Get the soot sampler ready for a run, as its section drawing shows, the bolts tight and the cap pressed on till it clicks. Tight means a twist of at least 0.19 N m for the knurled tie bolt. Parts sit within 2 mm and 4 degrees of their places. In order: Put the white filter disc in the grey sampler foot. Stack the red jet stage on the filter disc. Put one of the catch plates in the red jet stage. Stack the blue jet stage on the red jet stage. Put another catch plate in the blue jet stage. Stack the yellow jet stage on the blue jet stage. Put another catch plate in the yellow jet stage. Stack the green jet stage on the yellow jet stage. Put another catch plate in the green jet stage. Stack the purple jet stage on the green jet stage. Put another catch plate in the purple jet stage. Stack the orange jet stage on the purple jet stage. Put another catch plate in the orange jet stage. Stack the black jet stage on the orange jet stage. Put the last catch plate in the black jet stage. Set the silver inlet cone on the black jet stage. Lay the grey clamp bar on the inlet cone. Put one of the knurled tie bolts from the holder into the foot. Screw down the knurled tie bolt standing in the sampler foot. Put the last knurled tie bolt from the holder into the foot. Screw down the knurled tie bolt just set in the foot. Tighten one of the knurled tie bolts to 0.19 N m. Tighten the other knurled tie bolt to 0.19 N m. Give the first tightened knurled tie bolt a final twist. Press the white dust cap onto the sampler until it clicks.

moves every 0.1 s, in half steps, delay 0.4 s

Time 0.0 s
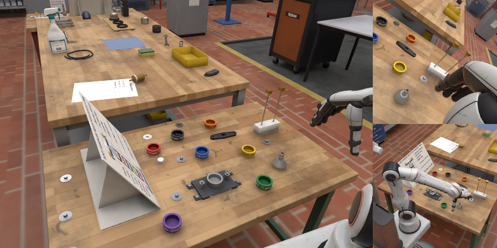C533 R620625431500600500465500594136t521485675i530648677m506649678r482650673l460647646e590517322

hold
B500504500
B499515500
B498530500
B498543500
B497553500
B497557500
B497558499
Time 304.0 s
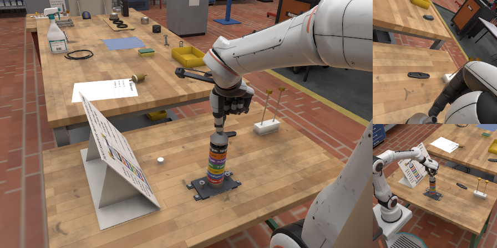C533 R528616429500600500534500594000t522553676i523584678m510564589r486561580l469560573e559516307

R502504499
R502504499
R502504499
R502504499
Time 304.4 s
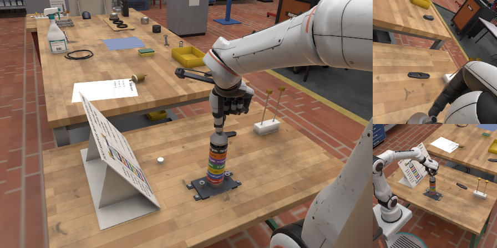C533 R528617429500600500534500594000t522553677i523584678m510564589r486561580l469560573e559516307

hold
R502500499
R502500499
R502502499
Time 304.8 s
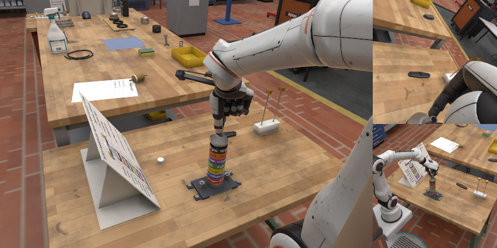C533 R528618429500600500534500594000t522553677i523584678m510564589r486561580l469560573e559516308

hold
R500502500
hold
R501502497
R501502497
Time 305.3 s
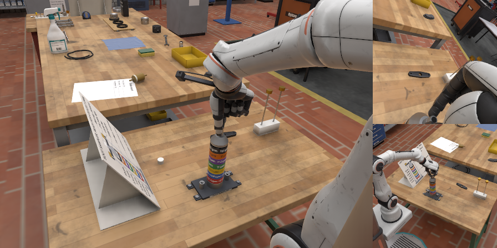C533 R528619429500600500534500594000t522553677i523584678m510564589r486561580l469560573e559516308

hold
R502500499
hold
R502500499
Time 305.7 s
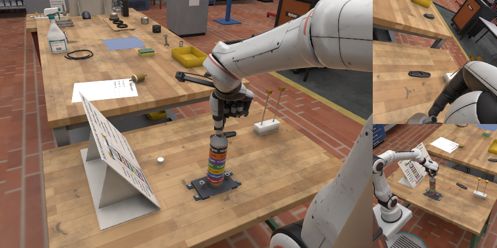C533 R528619429500600500534500594000t522553677i523584678m510564589r486561580l469560573e559516308

hold
hold
hold
Rt501512496i501487496
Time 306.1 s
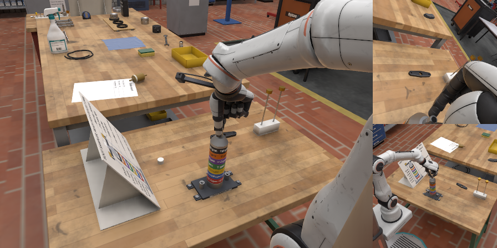C533 R528619429500600500534500594000t522553677i523584678m510564589r486561580l469560573e559516308

Rt500504499i500496499
Rt500499500i500501500
Rt500499500
Rt500498500i500501500
Rt500498500i500502500
Rt500493500i499506500m500499503r500499502l500499502
Rt500489500i499510500r500500505l500500504
Ri499507500m499498510r500497508l501497507
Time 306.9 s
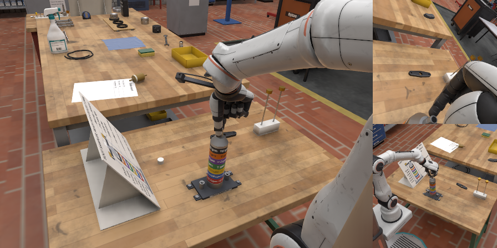C533 R528619429500600500534500594002t522551677i523586678m510564589r486561580l469560573e559516308

Rt499495500i499502500m499499506r500499504l502496506
Ri500498500m499499510r500496506l501497506
Ri500497500m500500507r500497505l501498504
Rm500501507l500500503
Rm500500503r500500503l500500502
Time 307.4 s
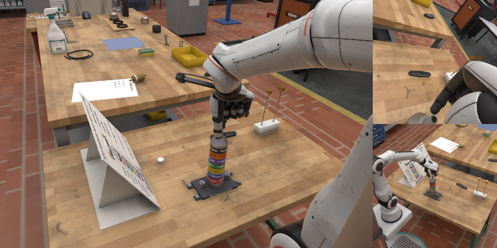C533 R528620429500600500534500594016t522541677i522595678m509562593r486560585l469558577e559516308

Rm500501502r500501502
Rr500501502
hold
R502500499m500500501
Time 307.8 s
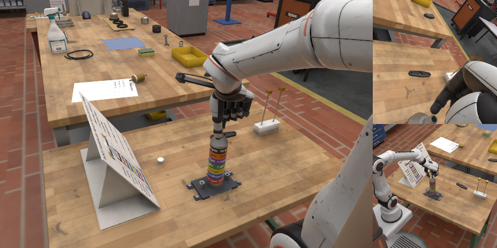C533 R528620429500600500534500594016t521540677i522594678m509561603r486556591l470555583e559516308

R502502499
hold
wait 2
R500490500
R500480500
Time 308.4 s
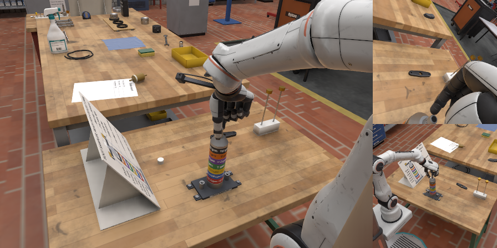C533 R528620429500600500534500594016t521540677i522593678m509562605r486557594l470555584e559516308

R500466500
R500458500
R500462500
R502476499
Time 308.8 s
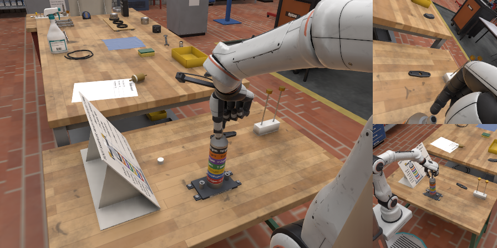C533 R528619429500600500534500594016t521540677i522593678m509562605r486557594l470555584e559516308

R503488501
hold
R500500500
hold
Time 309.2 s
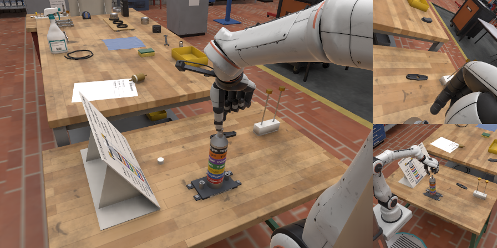C533 R528611429500600500534500594016t521540677i522593678m509562605r486557594l470555584e560516305

hold
Rt500494501i499508502
Rt500477503i499522503
Rt500463502i499541501
Rt500453497i500541497
Ri501528496
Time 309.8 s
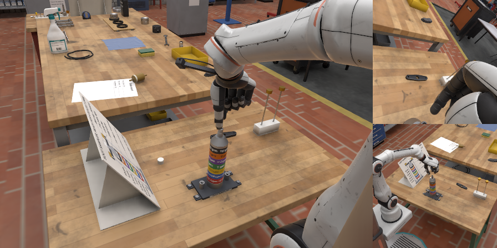C533 R528610429500600500534500594016t521540677i522593678m509562605r486557594l470555584e560516305

R502498499t500480496i501516496
hold
hold
hold
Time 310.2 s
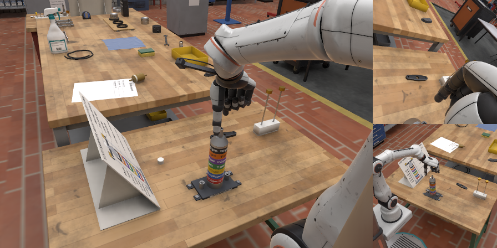C533 R528610429500600500534500594071t521504679i521633680m509562606r486557594l470555584e560516305

R502498508500498500500t500503501i500497501
R502496520500496500500t500508502i500492502
R502494537500494500500t500511502i500489502
R502490554500490500500t500512501i500490501
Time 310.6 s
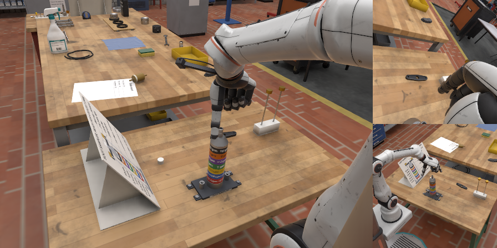C533 R528610429500600500534500594099t521484675i521648676m509562606r486557594l470555584e560517305

R504490569500486500500t500510500i500489500
R504492578500484500500t500508499i500490499
R507498578503484501500t500509499i500490499
R510506581503482501500t500510500i500489500
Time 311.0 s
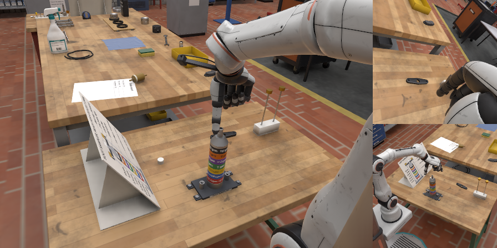C533 R528609435500600500530500595085t521494677i522638678m509562606r486557594l470555584e558516308

R515518576503482501500t500511500i500487500
R518528574503480501500t500511500i500487495
R520536569503480501500t501509499i500488488
R522540565505480502500t500509495i501488480
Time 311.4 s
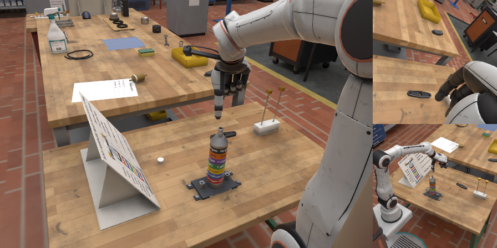C533 R529609451501600499518501598066t521506677i522625678m509562606r486557594l470555584e554516321

R524546564505480502500t500509488i502490484
R523546563503480501500t500510483i501497491
R522546561503480501500t500505489i500498498
R523546563504480503500t501505489
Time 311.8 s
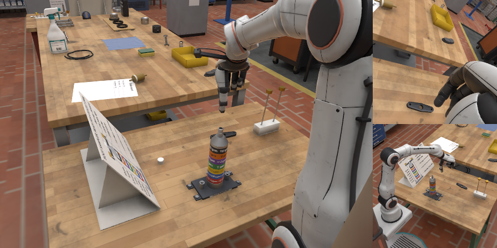C533 R533615467501600498503502600044t522519676i522607669m509562606r486557594l470555584e552518337

R525548562504482503500t501504494
R522550561503482501500
R518554557503484501500t500500503i501498499m500500499r500500499
R515558551504486503500t501500500i500500499m499500500r500501500
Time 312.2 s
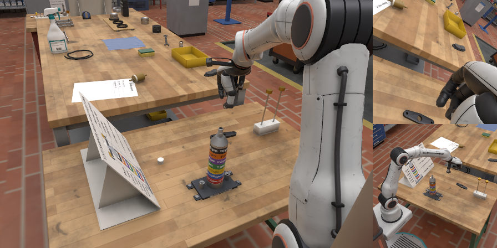C533 R537626481501600498487502599030t522529660i523600657m509562606r486557594l470555584e553524352

R513564543504488503500t500500501i500499500m500500499r500500499
R513568536504492500500t500503498i500497499m500500497r500500497l501501498
R511572528504496500500t500505499i501494499m501500495r500500496l501501496
R507574521t500505498r500500496
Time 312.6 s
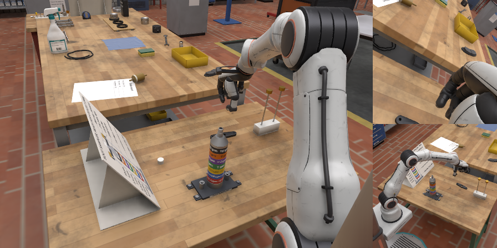C533 R542637494501600498474502597026t523532657i524598656m509562605r486557593l470555584e555533368

R504578516t500499499i499504501m500500503r500500503l500500502
R503578514r500500503l500500503
R502570508r500500503
R499562503r500500501l500500502
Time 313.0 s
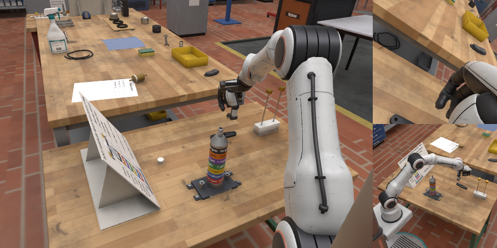C533 R545653502501600499468501595021t523536655i524594655m509562601r486557590l470556581e558543380

R498544501r500500501
R499526498
R499508498
hold
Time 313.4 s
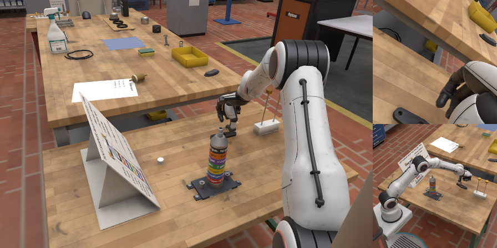C533 R545669505501600499468501595025t523534654i523599656m509562605r486557593l470556584e558551387

hold
hold
hold
hold
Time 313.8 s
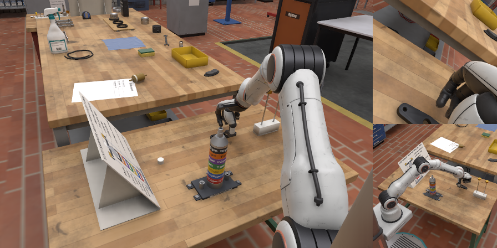C533 R545674505501600500469500595025t523534655i523599656m509562605r486557594l470556585e558555389

R500496496
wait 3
R499504498
R501510497
R501514497
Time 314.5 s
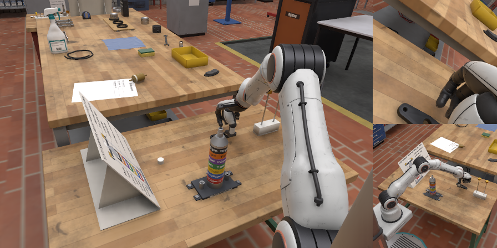C533 R545674505501600500469500595025t523534655i523599656m509562605r486557594l470556585e558554389

R502516499
R502516499
R502516499
R501514497500500500500
R499514498
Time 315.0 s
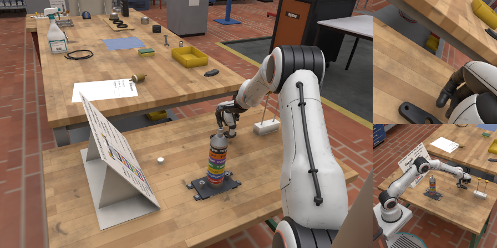C533 R545676505501600500469500595025t523534655i523599656m509562605r486557594l470556585e558555390

R499508498
R500504500
hold
R501502497
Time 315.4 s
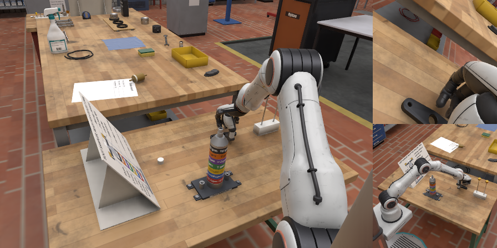C533 R545680505501600500469500595025t523534655i523599656m509562605r486557594l470556585e558557391

hold
R499502498
hold
R499498498
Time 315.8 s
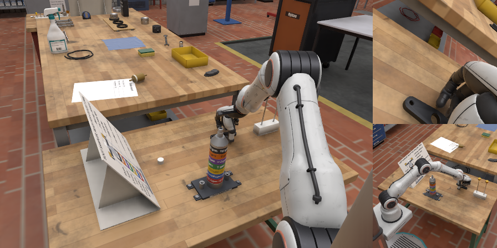C533 R545682505501600500469500595025t523534655i523599656m509562605r486557594l470556585e558558392

hold
hold
Rt501506500i501495500
hold
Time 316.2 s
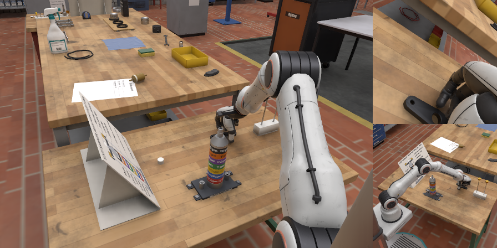C533 R545682505501600500469500595025t523534655i523599656m509562605r486557594l470556585e558559392

hold
Rt500503500i500495500
hold
Rt500499500i500495500
Ri500499499l500500499
Rt500502498i500497498m500500497r500500498l500500497
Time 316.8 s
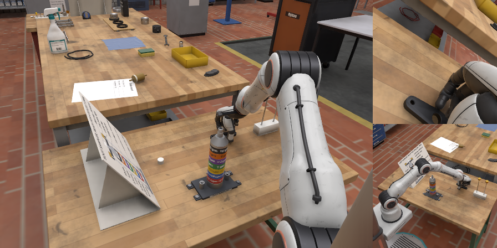C533 R545682505501600500469500595018t524539655i524595656m509562605r486557594l470556585e558559392

Rt500506498i501495498m500499495r500500496l501500496
R501498497i501494498r500500496l501501496
Rt501507498i501493498m500500495r500500496l501501496
Rt501507498m500500495r500500496l501501496
Rr500501496
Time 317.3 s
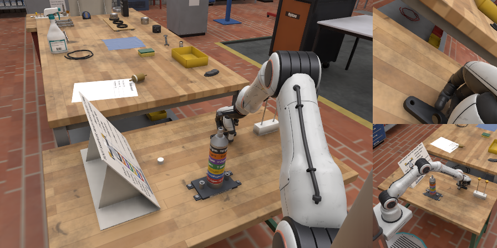C533 R545682505501600500469500595016t524539654i524592656m509562605r486557593l470556584e558559392

Rm500500496r500501496l500501497
Rt501507498m500500496r500501496l500501497
R499496498
R499494498i501493498m500501496r499501496l500501497
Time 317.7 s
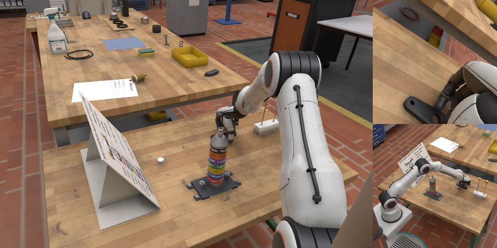C533 R545682505501600500469500595014t524540654i525590656m509561598r486557588l470557579e558559392

R499490498
R501484497
R501478497m500502498r500502499l500501499
R502474499
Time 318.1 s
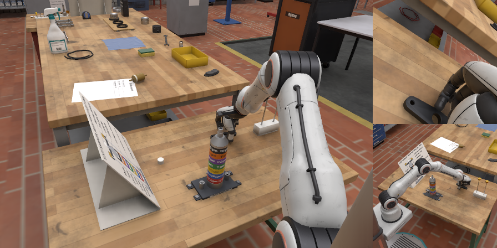C533 R545682505501600500469500595014t524541654i525590656m509561593r486558583l470558575e558558392

R500470500
R499470498r499502499
R499472498
R501478497
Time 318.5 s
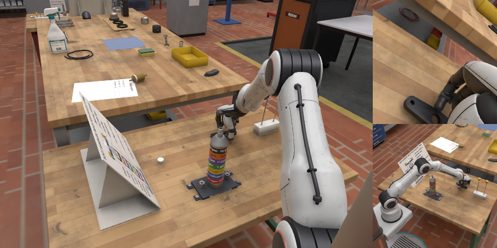C533 R545679505501600500469500595014t524540654i525590656m509563590r486559580l469559573e558557391

R501484497
hold
hold
hold
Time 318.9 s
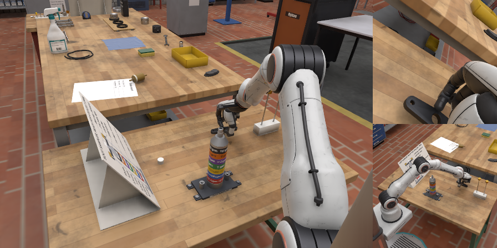C533 R545674505501600500469500595015t524540654i525590656m509564589r485561580l469560572e558554389

R499492498
R500484496
R499472494
R499464489
R497450486
